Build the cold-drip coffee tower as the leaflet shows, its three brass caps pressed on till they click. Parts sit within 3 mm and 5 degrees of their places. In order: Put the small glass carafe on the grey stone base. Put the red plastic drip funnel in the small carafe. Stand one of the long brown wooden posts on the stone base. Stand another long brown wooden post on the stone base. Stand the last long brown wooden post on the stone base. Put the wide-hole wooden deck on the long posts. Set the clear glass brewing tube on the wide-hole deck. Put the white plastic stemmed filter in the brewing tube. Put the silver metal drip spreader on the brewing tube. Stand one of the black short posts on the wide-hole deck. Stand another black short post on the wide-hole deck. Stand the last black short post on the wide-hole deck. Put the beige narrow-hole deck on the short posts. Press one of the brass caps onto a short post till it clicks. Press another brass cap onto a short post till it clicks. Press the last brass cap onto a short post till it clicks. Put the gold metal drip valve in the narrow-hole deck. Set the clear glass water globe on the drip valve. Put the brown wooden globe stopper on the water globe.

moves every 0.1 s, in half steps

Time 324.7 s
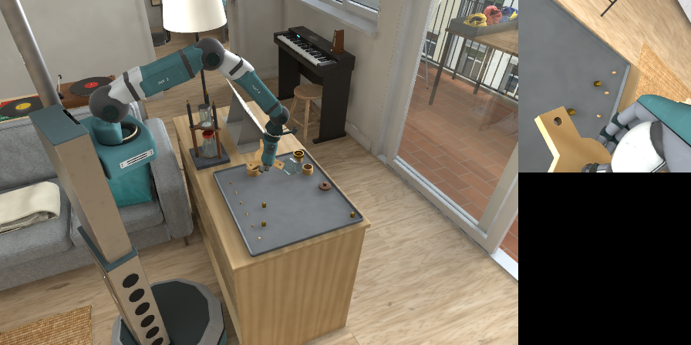C538 R496725548473583549479545413020t514527624i520563625m504562625e457601527

R499482496485524510500
R501480494485524510500
R501478494484524509500
R500478493483524507500
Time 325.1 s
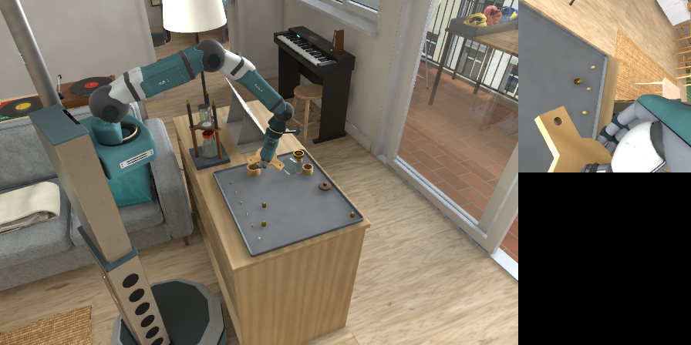C538 R497721547476586545461533414020t514527624i520563625m504562625e457603527

R500476493483524507500
R501474494483524504500
R501472494482524503500
R501472494482524503500i501488496
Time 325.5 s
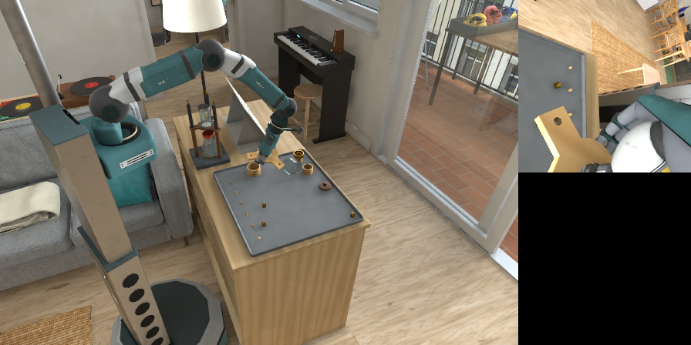C538 R497716546480591538445522419020t514527624i520563625m504562625e457602527

R504472495484524501500
R504472495483524500500
R504470495483524500500
R501470494481524501500
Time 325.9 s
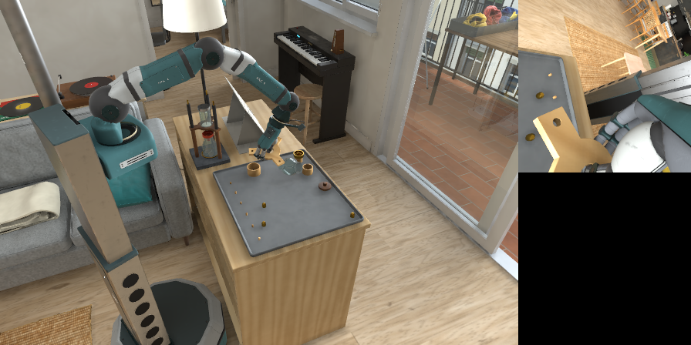C538 R498710544486595529431512428020t514527624i522562625m504562625e457601527

R501470494481524501500
R503468493481524501500
R505464494481524501500
R505454494481522501500
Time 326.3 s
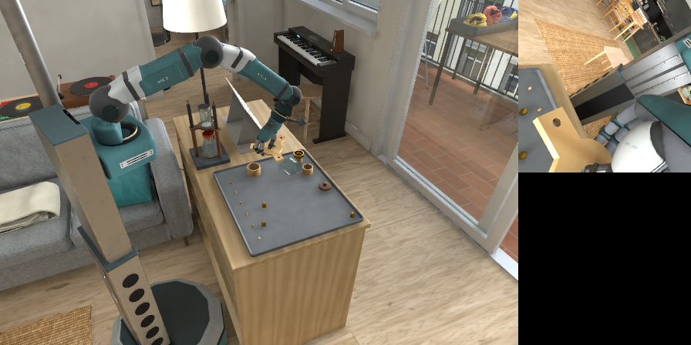C538 R498703543490598518420503440020t514527624i522562625m504562625e456600527

R506444491483522500500t502523492i499489496m500490495
R509432489487516499500
R511424488494510499500
R511420488498504501500
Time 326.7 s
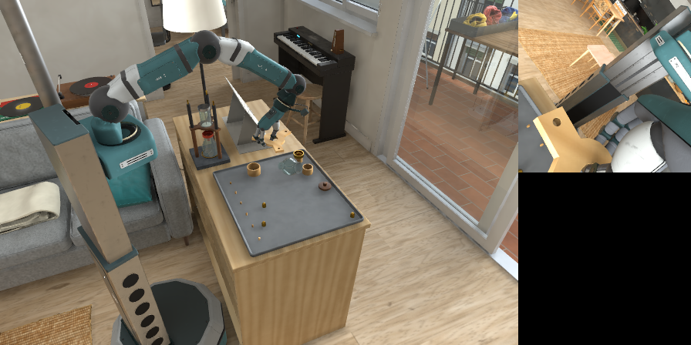C538 R500690540492599510413498450020t514527624i522562625m504562625e455594525

R510424490500502500500
R509434491500502500500
R508444494
R507458495
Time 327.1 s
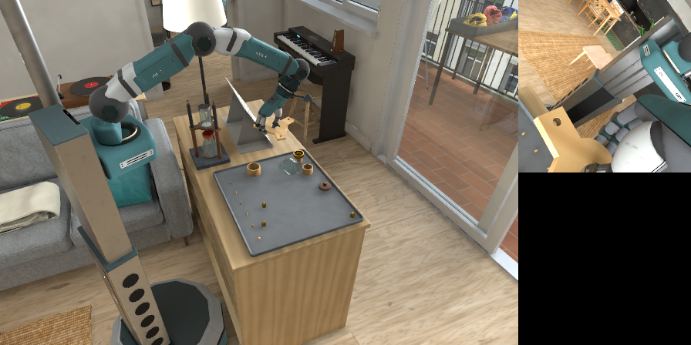C538 R502676538492599511412498452020t514527624i522563625m503562625e453588523

R505470497
R502484499
R500494500498500501500
hold
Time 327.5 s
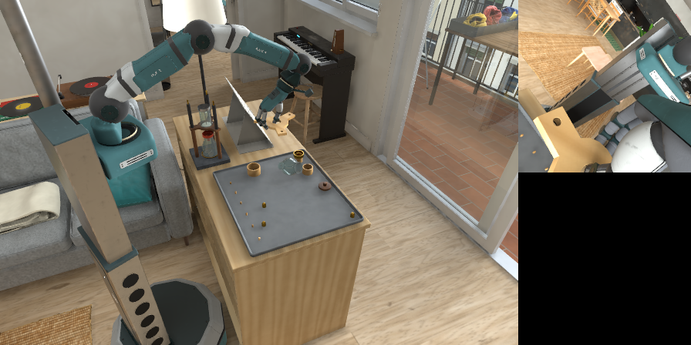C538 R503672538492599511412498452020t514527624i522563625m503562625e452587523

R500500500500500500500
hold
B499500500
B490500500
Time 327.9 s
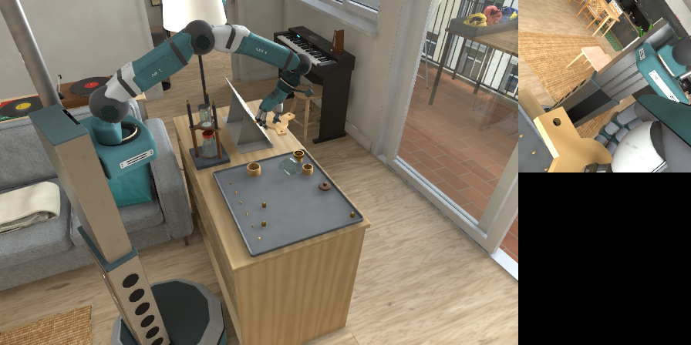C538 R502672538491599511412498452020t514527624i522563625m503562625e452587523

B476500500
B460500496
Rt503523493 B451501491
B451501491
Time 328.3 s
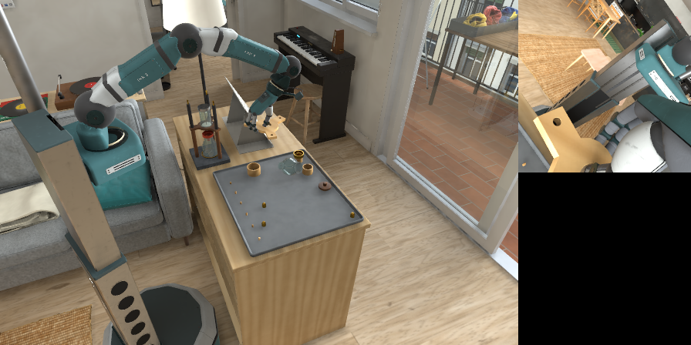C538 R491672530491599510413498451020t514527624i522563625m503562625e441587514

B460501493
B475501495
B491501497
B499501507
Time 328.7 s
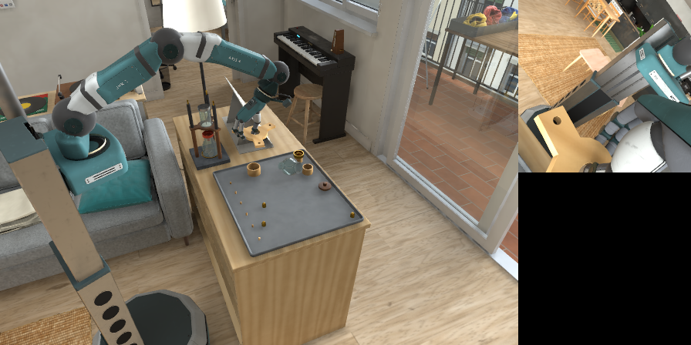C538 R483671520492599511412498452020t515527624i522563625m503562625e433587505

B501501522
B500501537
R494496502 B500501548
B500501557
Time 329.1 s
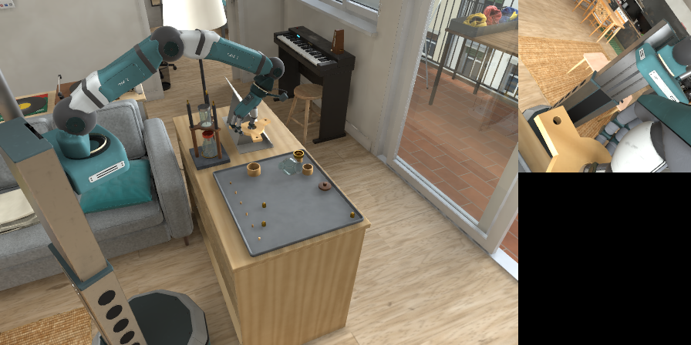C538 R479672532491599510417498445020t515527624i522563625m503562625e430587512

R500500503 B501501564
B501501571
R498500501 B500501577
B500501580
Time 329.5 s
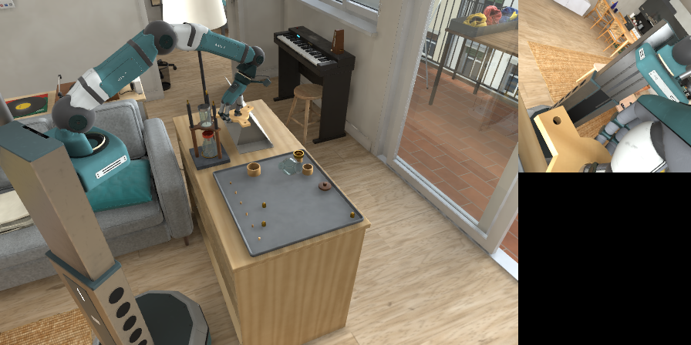C538 R464672556489599508429498429020t515527624i522563625m503562625e420587527

B500501583
B500501583
B500501581
R497498500 B500501578
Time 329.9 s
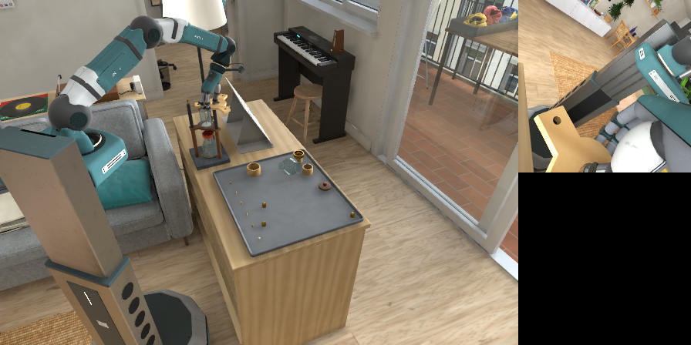C538 R441672581487599505448498415020t515527624i522563625m503562625e405587542

B500501572
B500501565
R503500498 B500501557
B500501547
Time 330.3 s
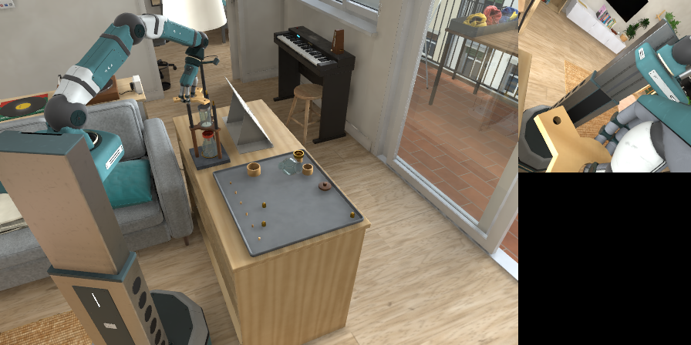C538 R418672596487599502465498406020t515527624i522563625m503562625e390587551

B500501536
B500501524
R504500499 B500501512
Rt501523493i499488496m501490496 B506501503
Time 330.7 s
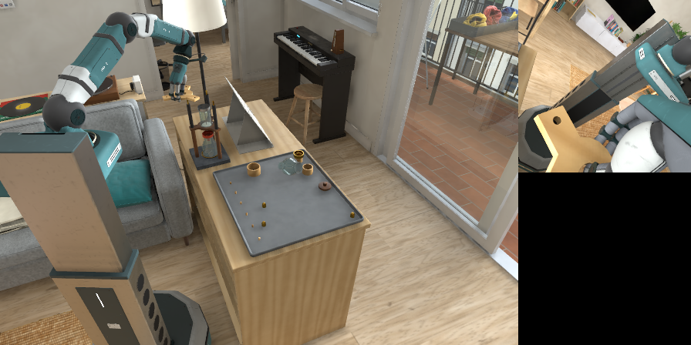C538 R408672601487599501473498404020t515527624i522563625m503562625e384587554

B519501499
B536501497
B548500494
B552500493
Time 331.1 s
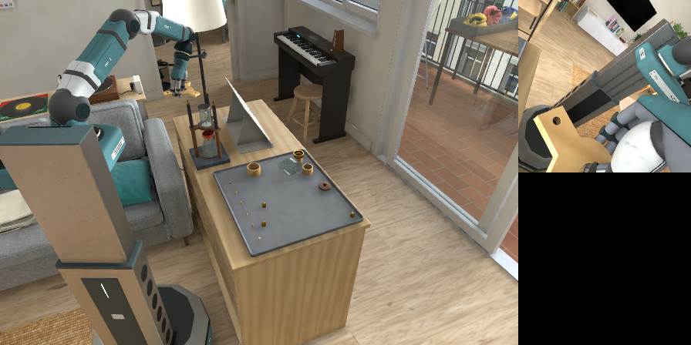C538 R408672613487599502473498404020t515527624i522562625m504562625e384587567

B548500494
R501496494 B538500495
B522500495
hold
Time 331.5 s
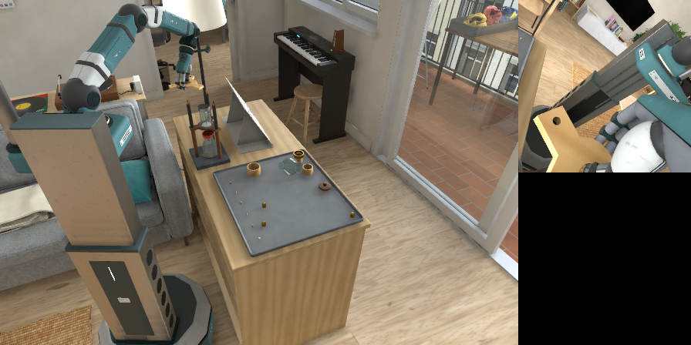C538 R410672630486599501473497404020t515527624i522562625m504562625e385587582

hold
hold
hold
hold
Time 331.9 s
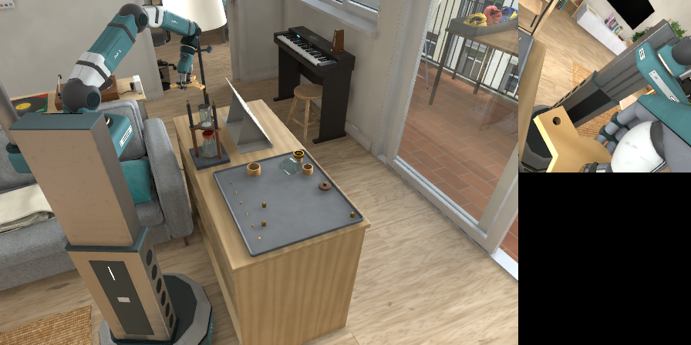C538 R411672628486599502472498404020t515527624i522562625m504562625e386587582

hold
hold
hold
hold
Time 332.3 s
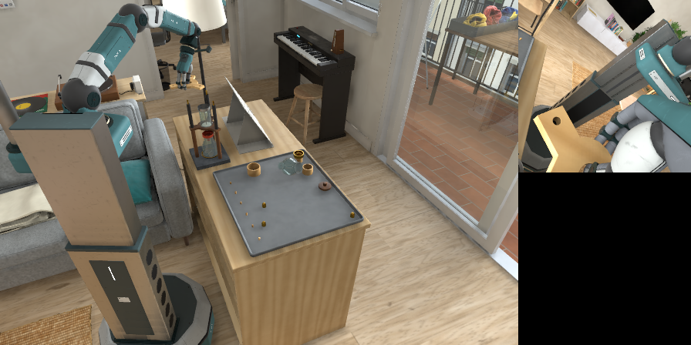C538 R410672629486599502472498404020t515527624i522562625m504562625e386587582

hold
R510504500500502500500
R522510500500504500500
R532516500502506499500
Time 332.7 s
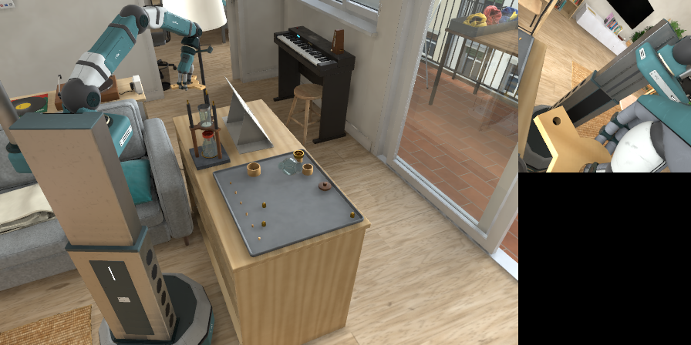C538 R412673629486599502471498404020t515527624i522562625m504562625e387588582

R538518503502508499500
R541520503502508499500
R540522501502508499500
R532528500502508499500
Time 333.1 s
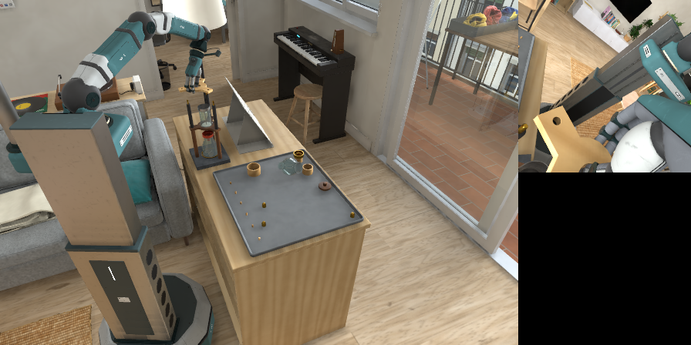C538 R420677629487599503466499406020t515527624i522562625m504562625e392595583

R522532500
R507532500
R501524502
R498514501
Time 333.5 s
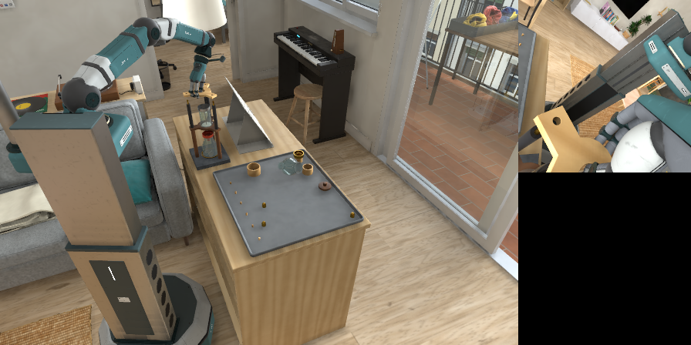C538 R423683629487599504464499407020t515527624i522562625m504562625e394599584

hold
hold
hold
R500504497
R501508494
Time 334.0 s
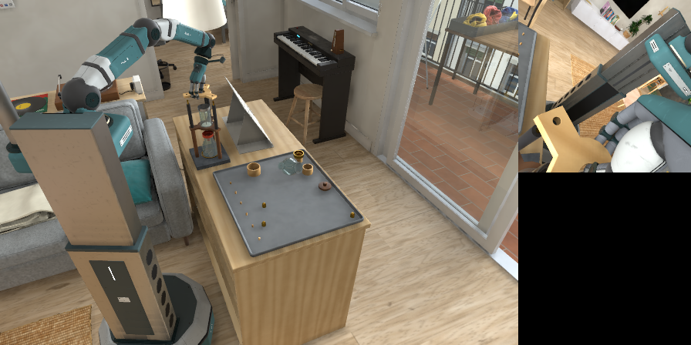C538 R423684629488599504464499407020t515527624i522562625m504562625e394600584

R503510493
R502510496502500499500
hold
hold
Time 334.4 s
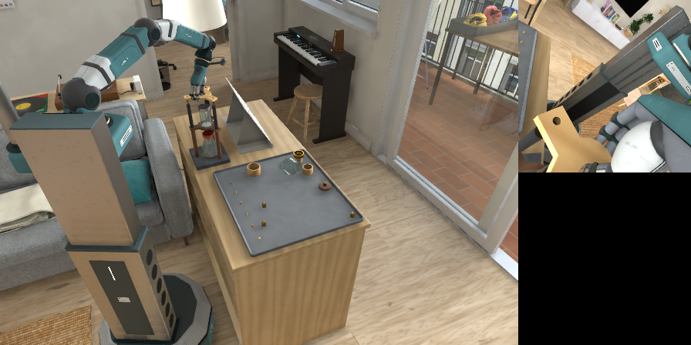C538 R424686628488599505464500407020t515527624i522562625m504562625e395599584

hold
R500502500
R500504500
R500506500
R500508500
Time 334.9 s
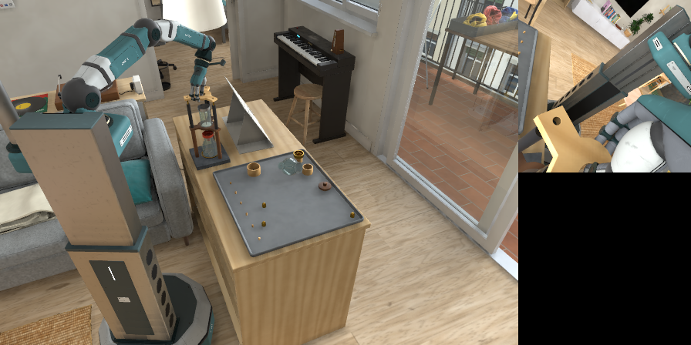C538 R424687628488599504464500407020t515527624i522562625m504562625e395600584

R500508500
R500506500
R500506500
R502508499
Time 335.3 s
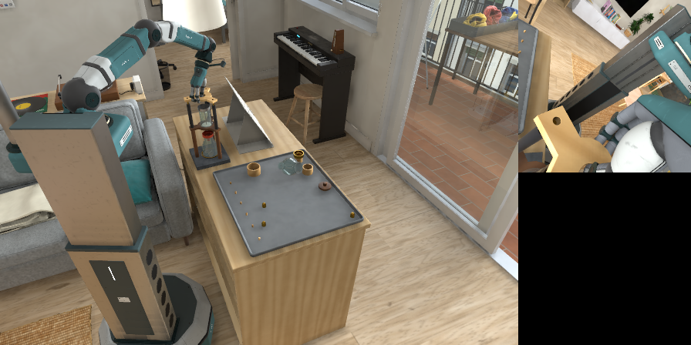C538 R424688628488599504464500407020t515527624i522562625m504562625e395601584

R502508499
R500508500
hold
hold
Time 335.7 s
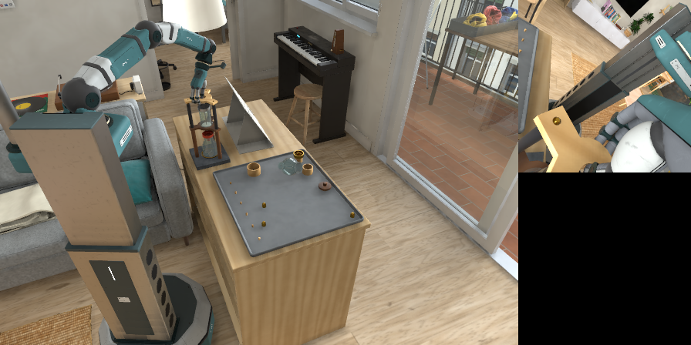C538 R424690628488599504464500407020t515527624i522562625m504562625e395602584

hold
R503502500
R503504500
R500506500
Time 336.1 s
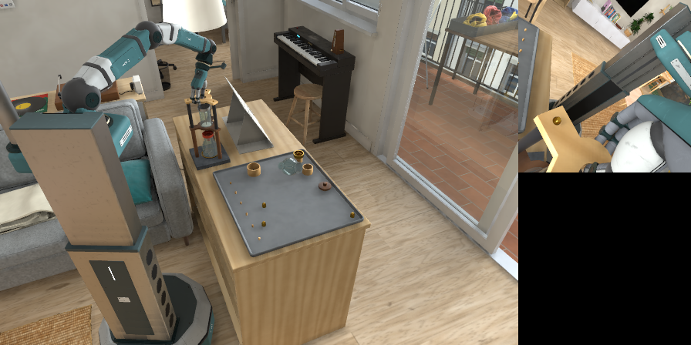C538 R424691629488599505464500407020t515527624i522562625m504562625e395602584

R500506500
R499506498
R499506498
R499508498
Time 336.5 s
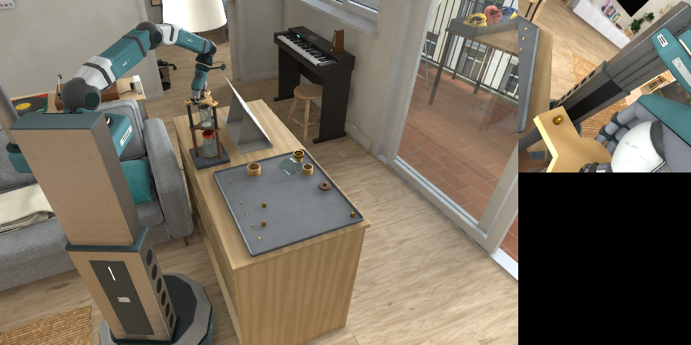C538 R424692628488599505464500407020t515527624i522562625m504562625e395603585

R500506500
hold
R502500499
hold
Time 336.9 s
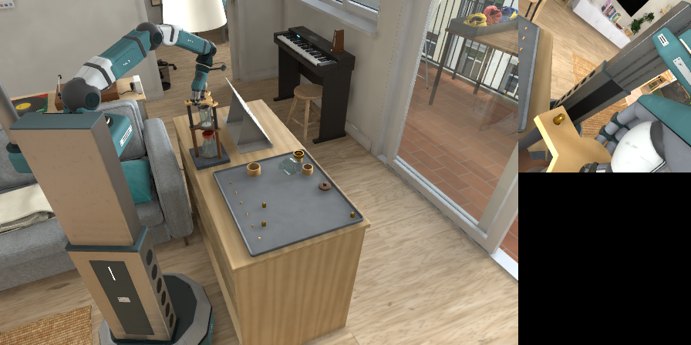C538 R424693628488599505464500407020t515527624i522562625m504562625e395603585

Rt500523492
R500500500t500518494i499491497m501493497
Rt500506499i500497499m500497499
Rt501499500i500501500m500501500
